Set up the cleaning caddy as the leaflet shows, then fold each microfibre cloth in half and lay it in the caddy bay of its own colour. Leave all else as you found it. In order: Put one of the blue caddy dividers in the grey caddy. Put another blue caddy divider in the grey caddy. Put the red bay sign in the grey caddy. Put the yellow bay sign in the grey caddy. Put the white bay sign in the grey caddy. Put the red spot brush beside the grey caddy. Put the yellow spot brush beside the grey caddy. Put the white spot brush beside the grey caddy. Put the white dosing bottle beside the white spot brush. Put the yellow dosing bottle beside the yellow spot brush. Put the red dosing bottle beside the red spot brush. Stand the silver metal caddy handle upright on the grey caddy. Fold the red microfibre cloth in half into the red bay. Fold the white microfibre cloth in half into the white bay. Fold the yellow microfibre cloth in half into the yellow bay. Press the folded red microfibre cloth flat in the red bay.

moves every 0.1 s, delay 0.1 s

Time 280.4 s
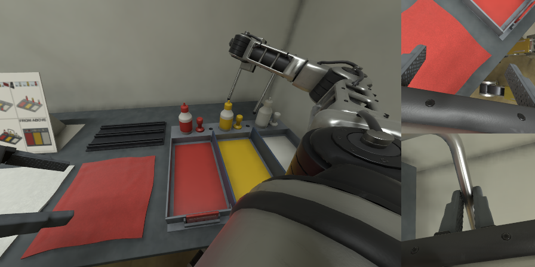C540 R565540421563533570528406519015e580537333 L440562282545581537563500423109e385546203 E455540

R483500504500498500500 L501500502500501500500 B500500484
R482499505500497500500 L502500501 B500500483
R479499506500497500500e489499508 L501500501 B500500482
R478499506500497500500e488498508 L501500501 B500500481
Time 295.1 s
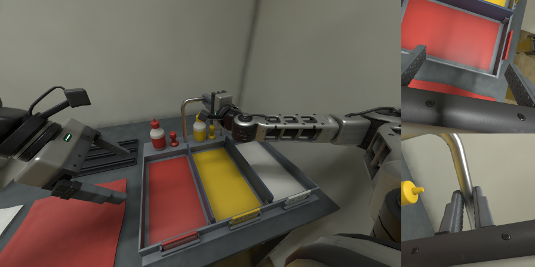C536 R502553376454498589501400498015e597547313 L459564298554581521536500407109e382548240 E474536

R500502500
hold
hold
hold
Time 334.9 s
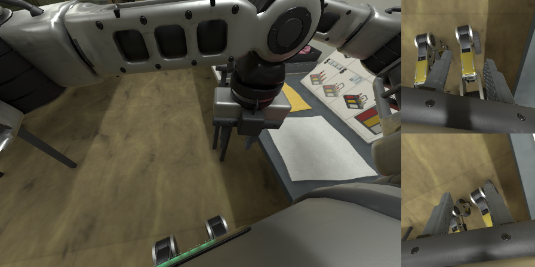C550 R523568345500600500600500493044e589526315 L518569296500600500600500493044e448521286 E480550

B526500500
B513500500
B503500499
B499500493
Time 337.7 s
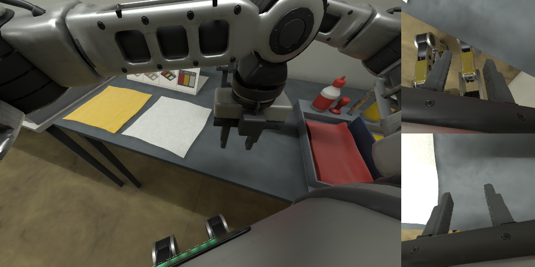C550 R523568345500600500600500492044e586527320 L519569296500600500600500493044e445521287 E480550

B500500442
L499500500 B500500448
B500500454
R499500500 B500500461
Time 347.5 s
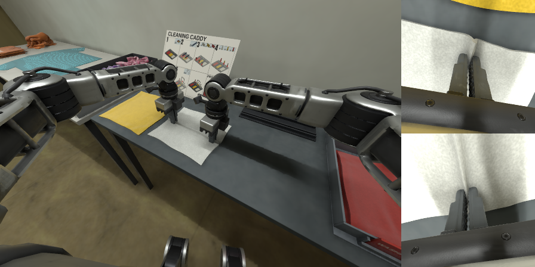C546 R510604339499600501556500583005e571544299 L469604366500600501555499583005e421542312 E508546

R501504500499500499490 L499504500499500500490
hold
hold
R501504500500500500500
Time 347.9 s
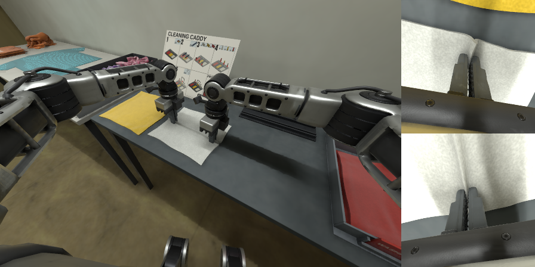C546 R510604339499600500556500583004e571544299 L469604366500600500555500583004e422542312 E508546

hold
hold
L499505500
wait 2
R501502500 L499503500
R501500500 L499501499
R501496501 L500496499
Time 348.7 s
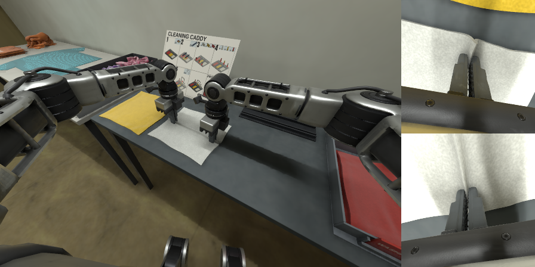C546 R510604339499600501556500583004e571544299 L469604366500600500555500583004e422542312 E508546

R501490501 L500490500
R500483500 L500483501
R500478499 L500478501
R500475499 L501476501
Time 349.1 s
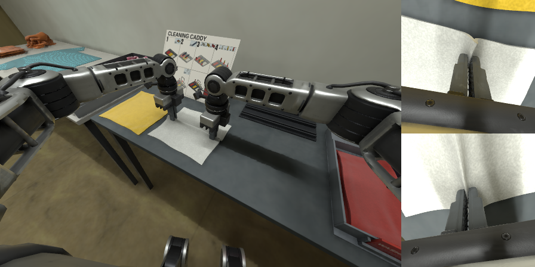C546 R510599339499600501556500583004e571542299 L469599366500600500555500583004e421540312 E508546

R499473499 L501474501
R500472500 L501472500
R500473500 L500471500
R500476501 L499475500
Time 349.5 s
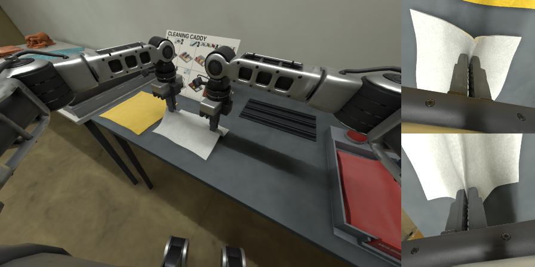C546 R510587338499600501556500583004e572537299 L470587366500600500555500583004e421536312 E508546

R499479501 L499479500
R498477500e497485500 L498477499e499486499
R496472498 L496472498
R490473495500501500500 L490472496
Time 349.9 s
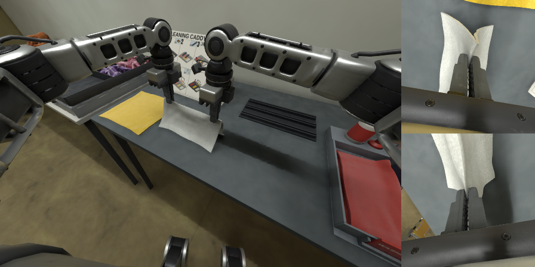C546 R510579338499600500556500583004e571531299 L469579366500600500555500583004e421531312 E508546

R484478492500502500500 L485477493500501500500
R478483489500503500500 L479482491500503500500
R474486486499503500500 L476484489500503500500
R471488484499503500500 L475485489500503501500
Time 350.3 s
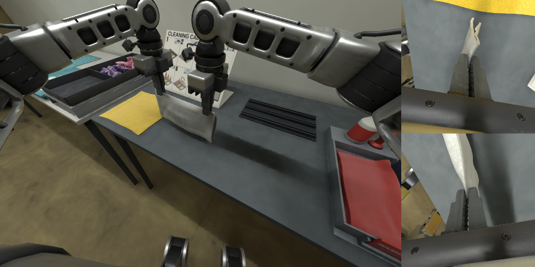C546 R504569335499600501558500582004e566526300 L463568363500600500557500582004e416526310 E508546

R472488484500503499500 L475486490500503501500
R473487483500503500500 L474487490500503500500
R472486482500503500500 L473487490500503500500
R472485482500503500500e477487497 L474487489499503500500
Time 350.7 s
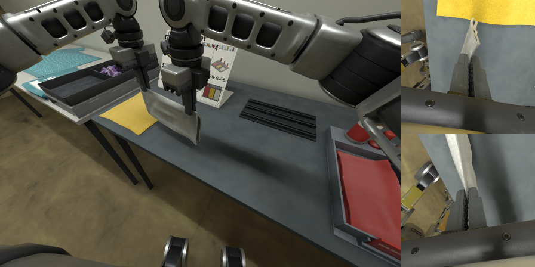C546 R490562327500600500562500579004e556523300 L451561358500600500561500579004e407525305 E508546

R474486484499503500500e478483495 L476487489499503500500e483494487
R481489488499503500500e484484495 L482490491500503501500
R487493492e489488496 L489493495
Re495494498 L495497499
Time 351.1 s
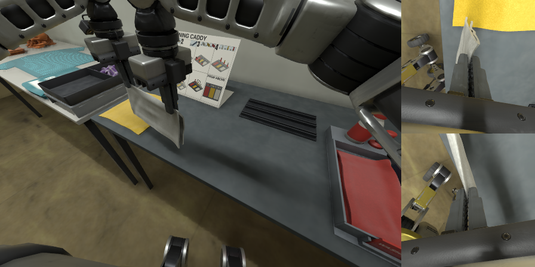C546 R480556321500600500565500576004e548516299 L442556353499600500564500577004e400522300 E508546

L498499500
R501500500
hold
hold
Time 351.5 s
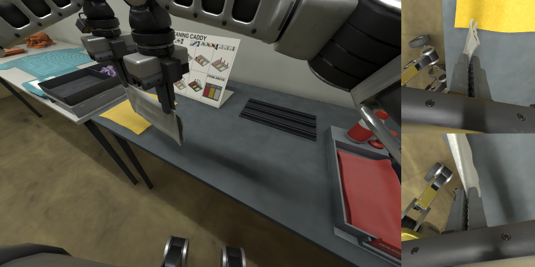C546 R479556321500600500565500576004e546515298 L441555353499600500564501577004e399522299 E508546

hold
hold
hold
hold
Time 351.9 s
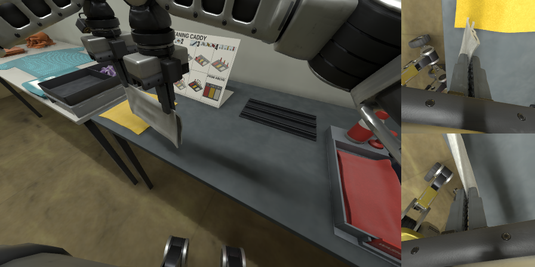C546 R479556321500600500565500576004e546515298 L441555353499600500564501577004e399522299 E508546

hold
hold
B500500499
B500500495
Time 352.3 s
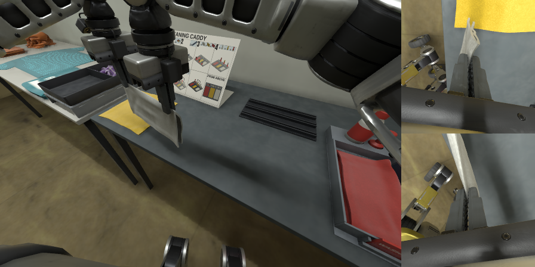C546 R479556321500600500565500576004e546515298 L441556353499600500564501577004e399522299 E508546

B500500489
B500500483
B500500476
L500500501 B500500470
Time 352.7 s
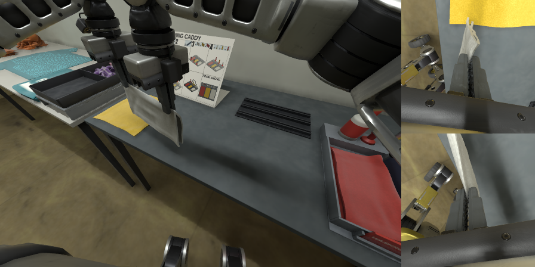C546 R479556321500600500565500576004e546515298 L441556353499600500564501577004e399522298 E508546

R501500500 L501500501 B500500464
L501500501500501500500 B500500459
B500500453
B500500448
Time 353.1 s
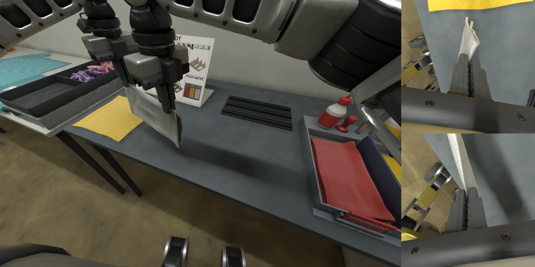C546 R480556321500600500565500576004e545515299 L442556353499600500564501576004e398522298 E508546

R501500500 B500500443
L500500500 B500500439
B500500434
R501500500500501500500 B500500430
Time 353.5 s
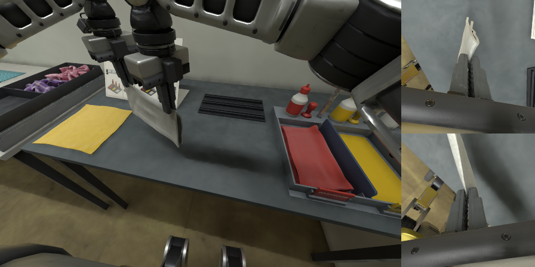C546 R480556321500600500565500576004e545515299 L442556353499600500565501576004e398522297 E508546

B500500427
B500500424
R500500499 L500500500 B500500421
B500500419
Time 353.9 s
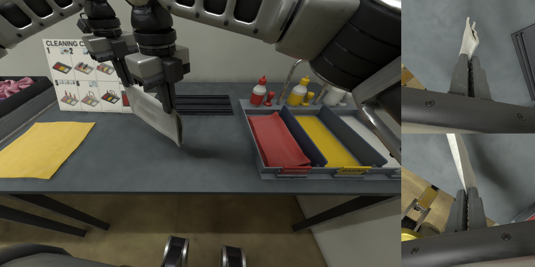C546 R480556321500600500565500576004e545515300 L442556353499600500565501576004e397522296 E508546

B500500417
B500500415
B500500414
B500500414
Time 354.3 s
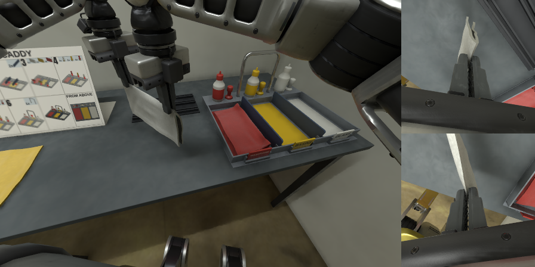C546 R480556321500600500565500576004e547515298 L442556353499600500564501576004e400522299 E508546

B500500414
B500500414
B500500414
B500500416
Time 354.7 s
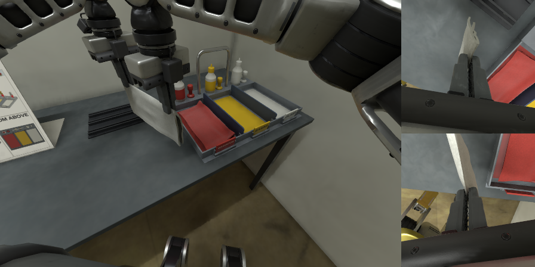C546 R480556321500600500565501576004e547515298 L442556353499600500565501576004e400522299 E508546

B500500418
B500500421
B500500423
B500500426
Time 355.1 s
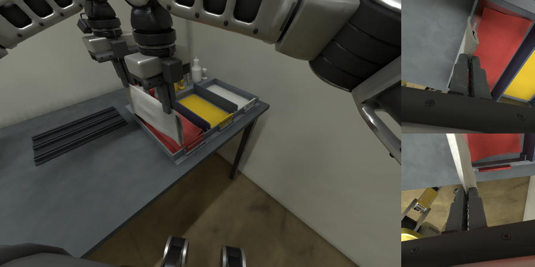C546 R480556321499600500565501576004e545515299 L442556353499600500565501576004e397522296 E508546

B500500429
B500500433
B500500438
R500500500500500499500 B500500442
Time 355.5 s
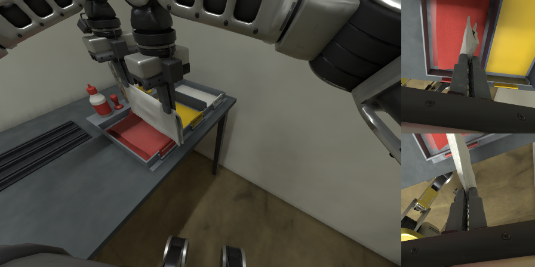C546 R480556321499600500565501576004e545515299 L442556353499600500565501576004e398522297 E508546

B500500447
B500500452
R500500499 B500500458
B500500463
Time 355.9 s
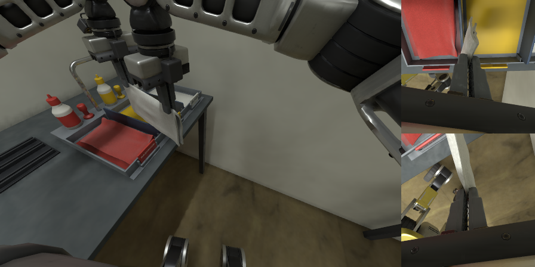C546 R480556321500600500565500576004e545515299 L442556353499600500565501576004e398522298 E508546

L499500500 B500500469
B500500475
L498500500 B500500481
B500500487
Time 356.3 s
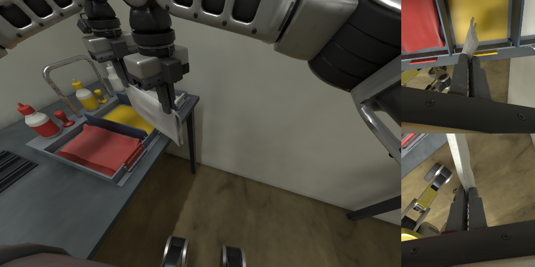C546 R479556321500600500565500576004e546515298 L442556353499600500565501576004e399522299 E508546

B500500493
B503500498
B512500500
R500500500 L499500501 B524500500
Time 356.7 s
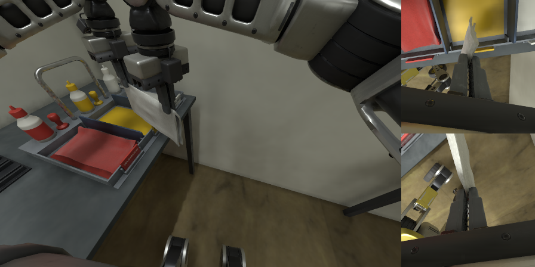C546 R479556321500600500565500576004e546515298 L441555353499600500565501576004e399522299 E508546

B535500500
B545500500
B554500499
B560500499
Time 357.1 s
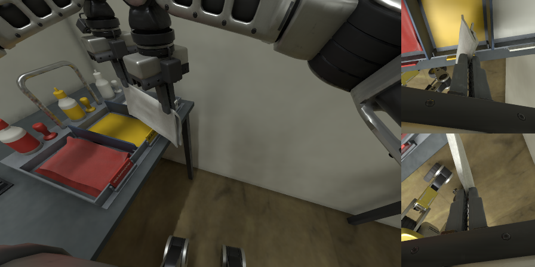C546 R479556321500600500565500576004e546515295 L441555353499600500565500576004e399522297 E508546

B564500499
B566500499
B566500499
B563500500
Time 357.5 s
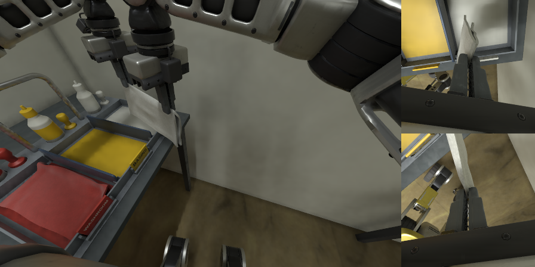C546 R479556321500600500565500576004e546515294 L441555353499600500565501576004e399522295 E508546

B559500500
B552500500
B544500499
B534500499
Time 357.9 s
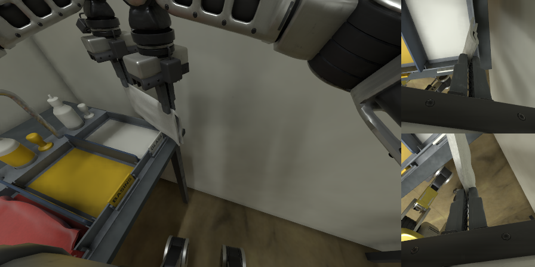C546 R479556321500600500565500576004e546515295 L441556353499600499565501576004e399522296 E508546

B522500500
B510500500
B502500506
B500500519
